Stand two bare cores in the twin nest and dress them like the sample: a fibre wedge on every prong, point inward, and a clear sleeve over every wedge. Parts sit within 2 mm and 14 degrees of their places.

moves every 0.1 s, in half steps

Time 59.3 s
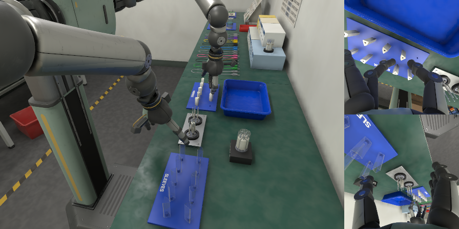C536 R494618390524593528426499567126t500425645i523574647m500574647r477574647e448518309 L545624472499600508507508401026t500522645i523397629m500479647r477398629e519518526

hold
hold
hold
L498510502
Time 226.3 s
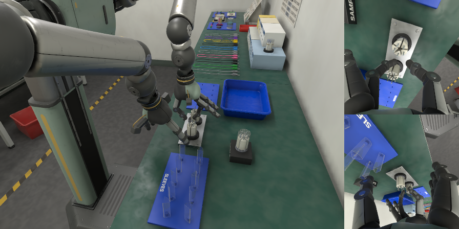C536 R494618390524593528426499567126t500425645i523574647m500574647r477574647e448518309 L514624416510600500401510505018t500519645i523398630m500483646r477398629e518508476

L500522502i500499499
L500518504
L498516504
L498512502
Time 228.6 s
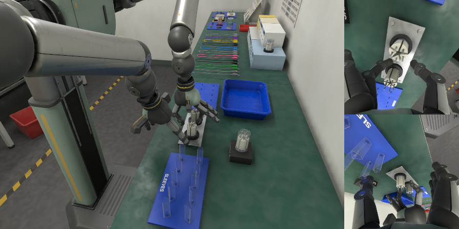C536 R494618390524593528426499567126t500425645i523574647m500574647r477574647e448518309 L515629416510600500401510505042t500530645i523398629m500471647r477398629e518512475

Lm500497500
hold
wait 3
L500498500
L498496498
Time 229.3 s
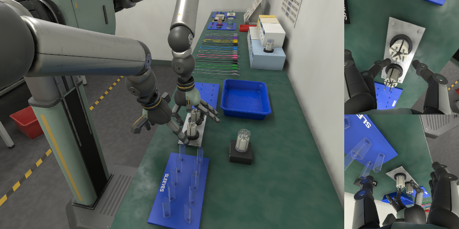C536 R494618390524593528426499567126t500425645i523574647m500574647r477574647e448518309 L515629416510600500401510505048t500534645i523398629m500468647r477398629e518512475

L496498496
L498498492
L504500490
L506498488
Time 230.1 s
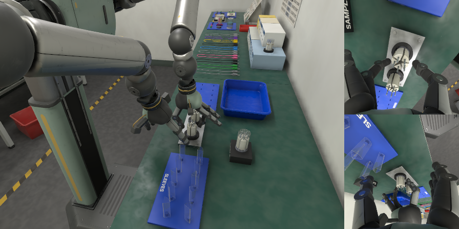C536 R494618390524593528426499567126t500425645i523574647m500574647r477574647e448518309 L516629411510600500401510505048t500534645i523398629m500468647r477398629e517513471

L498498490
L498498492
hold
hold
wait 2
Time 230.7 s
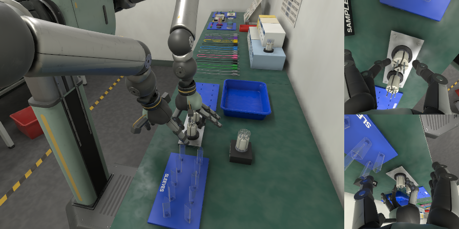C536 R494618390524593528426499567126t500425645i523574647m500574647r477574647e448518309 L515629409510600500401510505048t500534645i523398629m500468647r477398629e517513469

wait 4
L498498504
L496498504
L494500502
hold
hold
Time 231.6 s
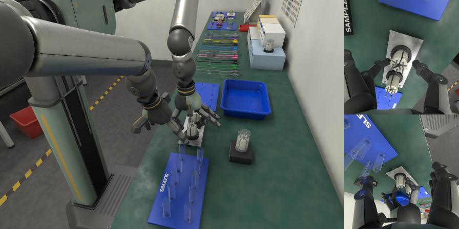C536 R494618390524593528426499567126t500425645i523574647m500574647r477574647e448518309 L515629409510600500401510505048t500534645i523398629m500468647r477398629e517513469

L496498502
hold
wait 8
L498496502
hold
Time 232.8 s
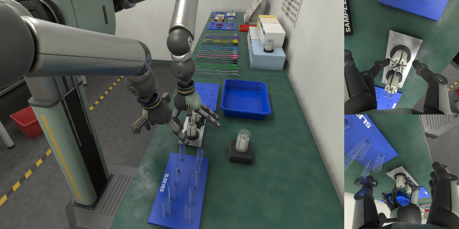C536 R494618390524593528426499567126t500425645i523574647m500574647r477574647e448518309 L514629409510600500401510505048t500534645i523398629m500468647r477398629e517513469

L498498502
hold
hold
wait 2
L498498502
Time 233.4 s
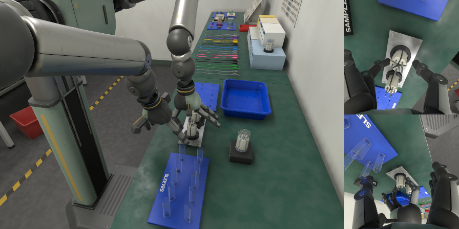C536 R494618390524593528426499567126t500425645i523574647m500574647r477574647e448518309 L514629409510600500401510505048t500534645i523398629m500468647r477398629e517513469

hold
hold
hold
hold
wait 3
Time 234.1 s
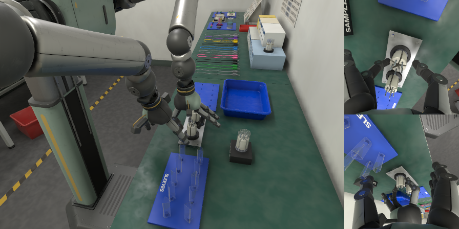C536 R494618390524593528426499567126t500425645i523574647m500574647r477574647e448518309 L514629409510600500401510505048t500534645i523398629m500468647r477398629e517513469

L498498500
hold
hold
hold
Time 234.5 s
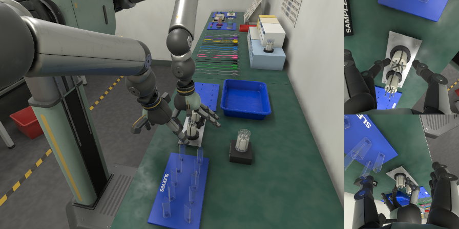C536 R494618390524593528426499567126t500425645i523574647m500574647r477574647e448518309 L514629409510600500401510505048t500534645i523398629m500468647r477398629e517513469

hold
hold
hold
hold
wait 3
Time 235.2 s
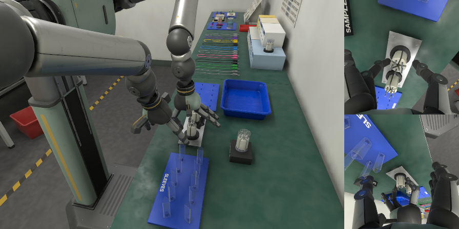C536 R494618390524593528426499567126t500425645i523574647m500574647r477574647e448518309 L514629409510600500401510505048t500534645i523398629m500468647r477398629e517513469

hold
hold
hold
L500498502
L502498502
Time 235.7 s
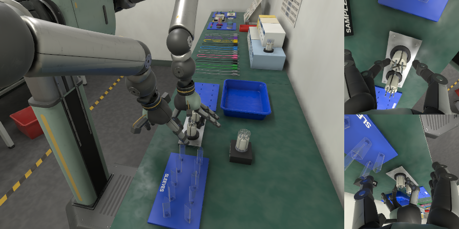C536 R494618390524593528426499567126t500425645i523574647m500574647r477574647e448518309 L514629409510600500401510505048t500534645i523398629m500468647r477398629e517513469

L502498502
L502496502
L502490502
L500484502
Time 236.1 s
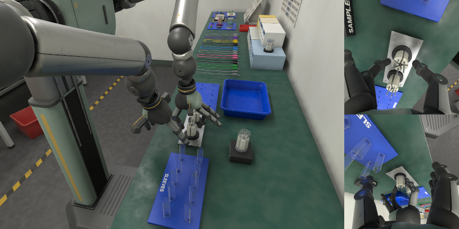C536 R494618390524593528426499567126t500425645i523574647m500574647r477574647e448518309 L515628409510600500401510505048t500534645i523398629m500468647r477398629e517513469

L500480504
L498476504
L498470502
L498462502
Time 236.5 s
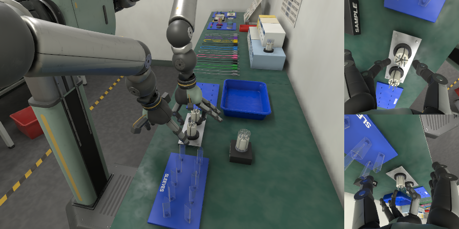C536 R494618390524593528426499567126t500425645i523574647m500574647r477574647e448518309 L515622409510600499401510505048t500534645i523398629m500468647r477398629e516509471

L498458502
L500460502
L500476502
hold
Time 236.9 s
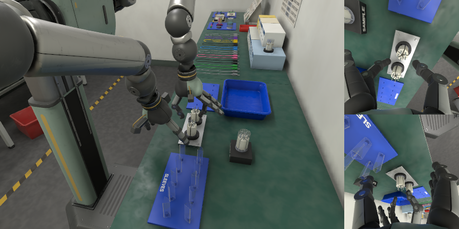C536 R494618390524593528426499567126t500425645i523574647m500574647r477574647e448518309 L515616409510600499401510505048t500534645i523398629m500468647r477398629e515504473

hold
L498500502
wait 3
Ri500505498r500505498
Ri500514493r500514493
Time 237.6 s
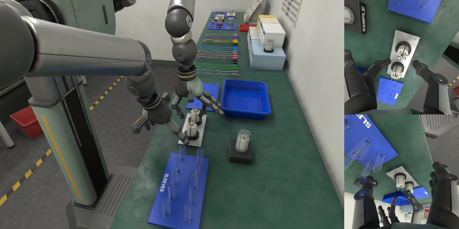C536 R494618390524593528426499567126t500425645i523576646m500574647r477576646e448518309 L515616409510600500401510505048t500534645i523398629m500468647r477398629e515504472

Ri500523487r500523487
hold
Ri500513491r500513491
Ri500509493r500509493
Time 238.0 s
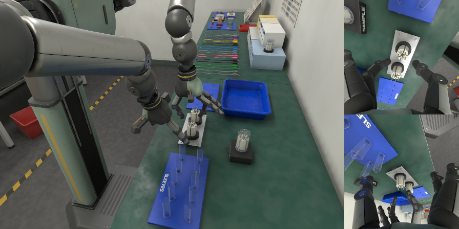C536 R494618390524593528426499567126t500424645i523597634m500574647r477597634e448518309 L515616409510600500401510505048t500534645i523398629m500468647r477398629e515504472

hold
hold
R500496496498494500500t500502500i500501499m500499500r500501499 L500496508500492500500t500502500m500498500
R500492490496486502500t500505500m500495500 L502494514500484502500t500505500m500495500
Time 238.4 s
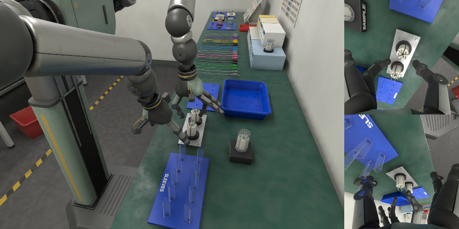C536 R494617389523593528423499564126t500425645i523602630m500573647r477602630e448518308 L516616410510600500400510501049t500534645i523398629m500467647r477398629e515504473

R501488482492476504500t500508500m500492500 L505494520500474502500t500509500m500491500
R501486476490470506500t500510500m500490500e500490502 L509492524498466502500t500511500m500489500
R503486474488468506500t500510500m500490500e502498502 L511490526498464502500t500512500m500488500
R501486474488468506500t500509500m500489500 L511490526500464502500t500513500m500488500
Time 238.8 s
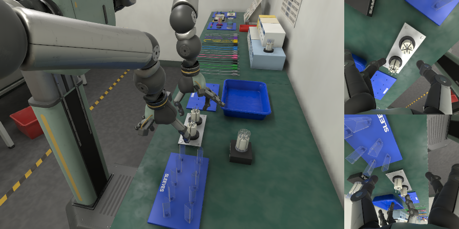C536 R495615383513596525411500546106t500437646i523602629m500561647r477602629e447516308 L518614414508600502403508477072t500545645i523398629m500455647r477398629e517505477

R503490474488468504500t500507499m500489499 L509492526500464502500t500513500m500488500
R507492474490468502500t500506499m500489499 L511492526498464502500t500513500m500488500
R507496474490468502500t500506500m500489500 L511496524498464502500t500512500m500489500
R507496474490466500500t500507500m500489500 L513498522498464502500m500493500
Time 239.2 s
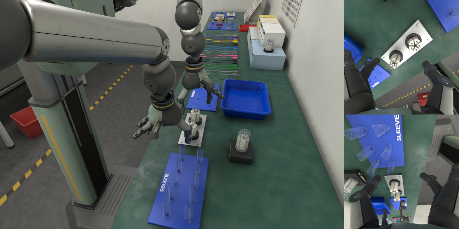C536 R496614377505598520403501522086t500443645i523602629m500548646r477602629e448514310 L521613419505600502413506451100t500559645i523398629m500441647r477398629e519506483

R505496474490466500500t500508500m500489500 L513500524498464502500
R505498474490468500500t500509500m500489500 L513498526498464502500
R507498476490468500500t500509500m500488500 L513498524498466502500
R505498476490468500500t500509500m500488500 L513500524498466500500
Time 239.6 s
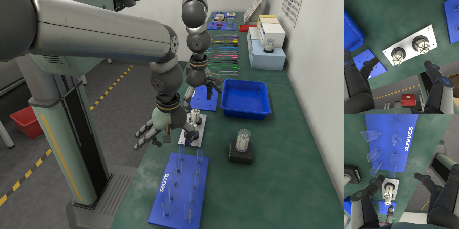C536 R497614371501599514400501500067t500451645i523602629m500536646r477602629e450512311 L524613424503600502427504432105t500562645i523398629m500440647r477398629e520508489

R505496476490468500500t500509500m500488500 L513500524498464500500
R503496476488468500500t500509500m500495500e517480515 L513500524498464502500e505504522
R503498474488468500500t500509500m500495500 L513498522498464502500
R503498476490466500500t500510500m500496500e510500508 L513496524498464502500
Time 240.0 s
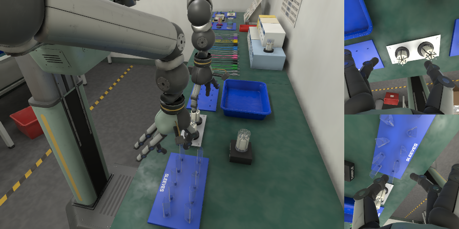C536 R498613364498600505404500472046t500462645i523602629m500526646r477602629e452508313 L528613429502600501451502413105t500562645i523398629m500439647r477398629e521509494

R503498476490468500500t500511499e508512502 L511498524498466502500
R505498474490468500500t500512499m500498500 L513496524498464500500
R505500474492466500500t500508498i500498501m500487496r500498501 L513496522498464500500
R505502472492466500500t500501500i500500499m500500501r500500499 L511500522498464502500
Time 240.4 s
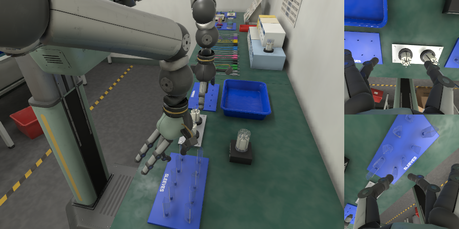C536 R500614358497600499414497449027t500473644i523601630m500518645r477601630e453509314 L531613434501600500477500403105t500562645i523398629m500439647r477398629e522511500

R507500472494468500500t500501501i500501499m500502501r500501499 L513502522498466504500
R507500470496466502500t500503500i500502499m500500501r500502499 L515502521496466508500
R507502468498466502500t500503500m500503500 L515502523496466510500
R507502468498466500500 L515502523496464510500
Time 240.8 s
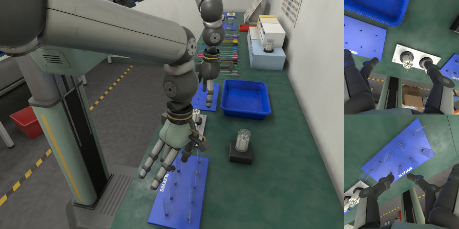C536 R502614351497600496430494429029t500474645i523603629m500521646r477603629e453509314 L534614439495600497503497400105t500562645i523398629m500439647r477398629e522514506

R507502468496468500500 L515502521498466510500
R507500468496466500500 L513502522498466510500
R507500470498466500500 L513500520496466510500
R507502468498466502500 L515500521496466510500
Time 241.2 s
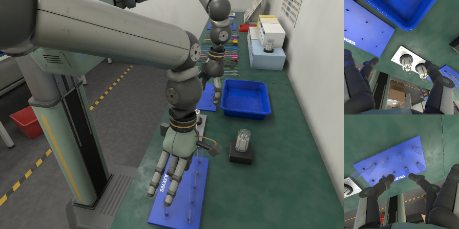C536 R503615343498600493451493413031t500475645i523603629m500523646r477603629e451509313 L537614443488599493530497405105t500562645i523398629m500439647r477398629e522517513

R507500470496466502500e500512496 L515502523496466510500
R509500470496466500500 L513502524496466510500
R507502470498466500500 L513502524496466510500
R505502470498466500500 L513502524496466510500
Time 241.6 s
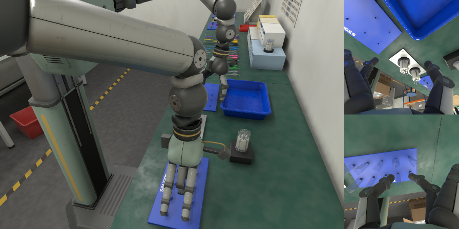C536 R506616336499600491475491404031t500475645i523603629m500523646r477603629e450510311 L540615448483598487554498416105t500562645i523398629m500439647r477398629e521521520

R505502468498466502500 L513504524496466510500
R507502470498466502500 L515504521494468510500e495512526
R505506472498466500500e496510494 L515506521490468512500
R503508474498468498500e490522488 L515508523488470512500
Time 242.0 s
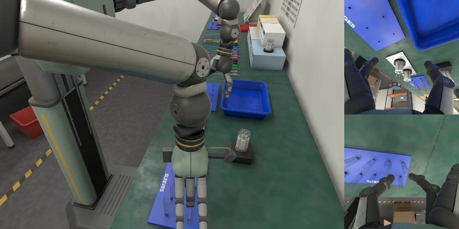C536 R507617329501599490501490401031t500475645i523603629m500523646r477603629e448511310 L543617453479595477573499432105t500562645i523398629m500439647r477398629e519524527

R499508478500474500500 L511506520490476508500
R499504484500480500500 L506504514492482506500
R500502492 L502502508496490504500
R500500498498496498500
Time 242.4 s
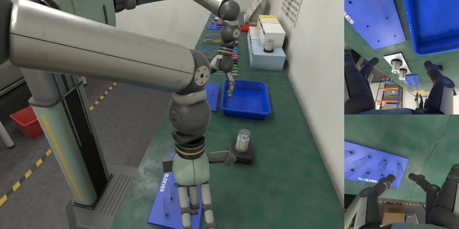C536 R508618326502599490513489401031t500475645i523603629m500523646r477603629e446513309 L545618455478593470580500440105t500562645i523398629m500439647r477398629e518528533

hold
R496498502500500500500 L498500500
hold
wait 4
L496498498
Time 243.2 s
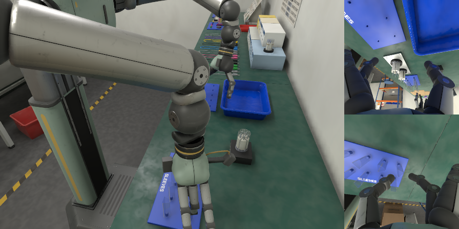C536 R508618326502599489513489401031t500475645i523603629m500523646r477603629e446513309 L545618455478593470580500440105t500562645i523398629m500439647r477398629e518528533

hold
hold
hold
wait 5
R498510500500498500500
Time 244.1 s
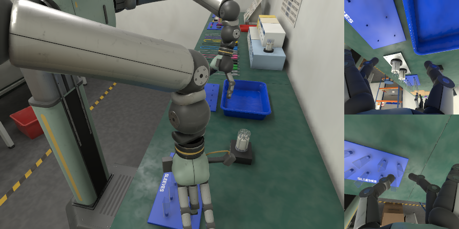C536 R508618326502599489513489401031t500475645i523603629m500523646r477603629e446513309 L545618454478593470580500440105t500562645i523398629m500439647r477398629e518528532

R498522498500496500500
R498524498
R498518500e504522498
R498516502
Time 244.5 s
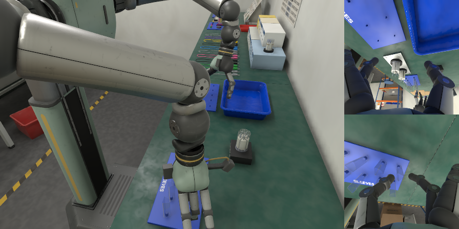C536 R507624326502599489515489402031t500475645i523603629m500523646r477603629e447516308 L545618455478593470580500440105t500562645i523398629m500439647r477398629e518528532

R498514500e504522498
R500506500
hold
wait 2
Rt500503500m500497500
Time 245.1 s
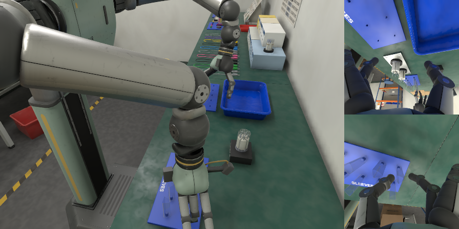C536 R508625326502599489515489402030t500475645i523603629m500523646r477603629e447519308 L545618455478593470580500440105t500562645i523398629m500439647r477398629e518528533

Rt500506500m500493500
Rt500509500m500490500
Rt500504500m500495500
Rt500504500m500495500
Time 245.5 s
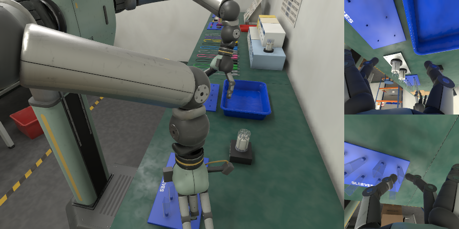C536 R508625325502599489515489402017t500481645i523603629m500516647r477603629e447519308 L545618454478593470580500440105t500562645i523398629m500439647r477398629e518528533

Rt500501500m500499500
Rt500503499i500498502m500495498r500498502
Ri500496503r500496503
Rt500503499i500495504m500495498r500495504
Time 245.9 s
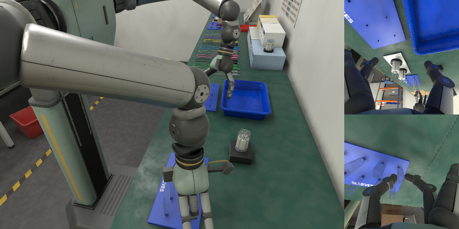C536 R508625325502599489515489402015t500482645i523600632m500514646r477600632e447519308 L545618454478593470580500440105t500562645i523398629m500439647r477398629e518528533

Ri500496503r500496503
Ri500494504r500494504
Ri500494504m500496499r500494504
Rt500503499i500495504r500495504
hold
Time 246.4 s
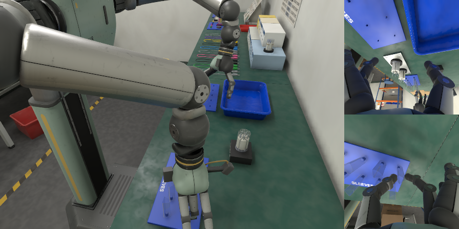C536 R508625325502599489515489402015t500482645i523593637m500514646r477593637e447519308 L545618454478593470580500440105t500562645i523398629m500439647r477398629e518528533

hold
R498492502
R498486504
R498484504
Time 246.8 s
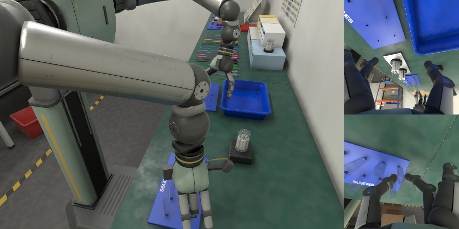C536 R508624326502599489515489402015t500482645i523592638m500514646r477592638e447518308 L545618454478593470580500440105t500562645i523398629m500439647r477398629e518528533

R498484502
R498482500
R498480500
R496478502
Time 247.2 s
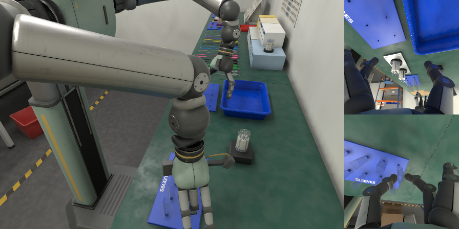C536 R507620326502599489515489402015t500482645i523592638m500514646r477592638e446517308 L545618454478593470580500440105t500562645i523398629m500439647r477398629e518528533

R496478502
R498484502
hold
R498498502
hold
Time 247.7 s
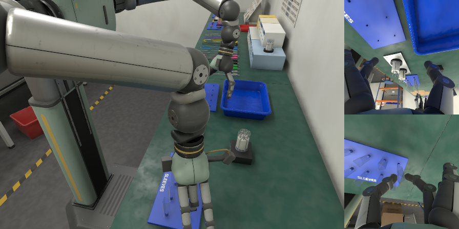C536 R507618326502599489515489402015t500482645i523592638m500514646r477592638e445516308 L545618455478593470580500440105t500562645i523398629m500439647r477398629e518528533

hold
R500488500
R500476500
R500464500
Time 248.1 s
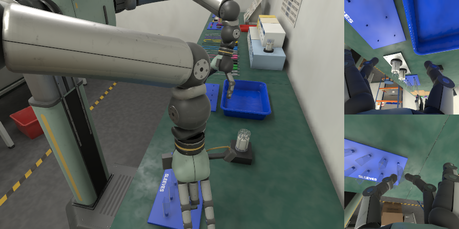C536 R508614326502599489515489402015t500482645i523592638m500514646r477592638e445515308 L545618454478593470580500440105t500562645i523398629m500439647r477398629e518528533

R500456504
R500454514
R501456530
R502468550
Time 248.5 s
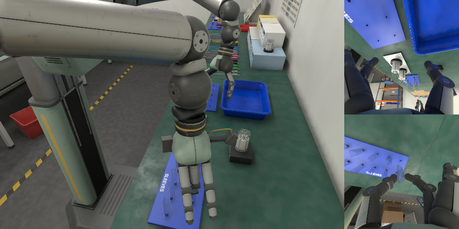C536 R508605330503599489515489402015t500482645i523592638m500514646r477592638e444511308 L545618454478593470580500440105t500562645i523398629m500439647r477398629e518528533

R506478568500502500500e537468527
R509490582e547462538
R509496588500502500500
R509498588
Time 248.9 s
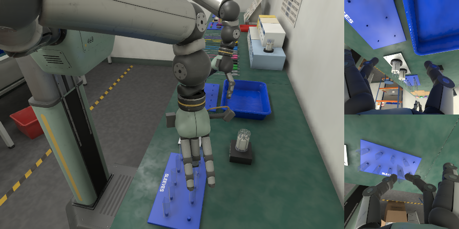C536 R510604345503599489513489402015t500482645i523592638m500514646r477592638e453505315 L545618455478593470580500440105t500562645i523398629m500439647r477398629e518528533

R511498586502502500500
R509500582502504500500
R505498584
R505498584500502500500e552492550
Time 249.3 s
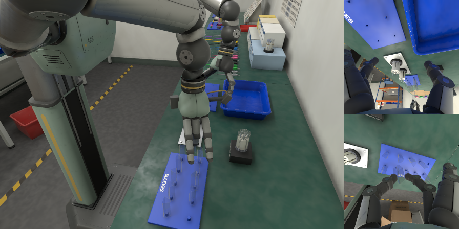C536 R512603366502599489511489401015t500482645i523592638m500514646r477592638e463504324 L545618455478593470580500440105t500562645i523398629m500439647r477398629e518528533

R509498588502502500500
R511496590502502500500e550476568
R511496588
R511496584500502500500
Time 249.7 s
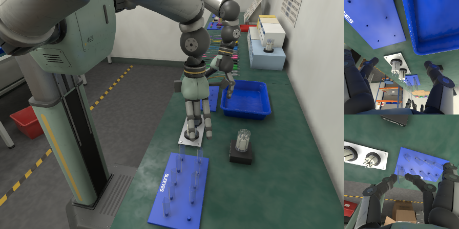C536 R515603385502599490510490401015t500482645i523592638m500514646r477592638e474500337 L545618455478593470580500440105t500562645i523398629m500439647r477398629e518528532

R511500582e542502565
R509500580502502500500
R507498584502504500500
R509498584
